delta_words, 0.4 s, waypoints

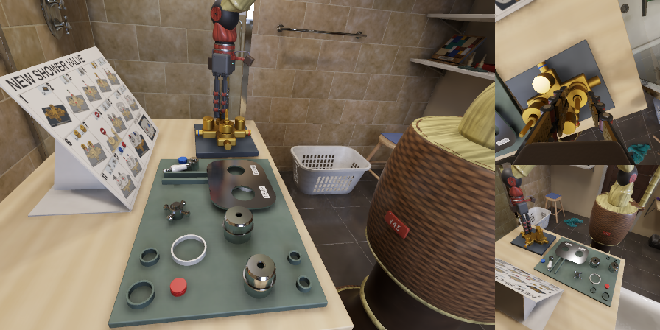R -62 277 821, 1 100 -2, 21 2 98, 36. Camera 372, 4 51 86, 100 -8 0

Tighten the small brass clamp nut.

R right 0 cw 1 close 36
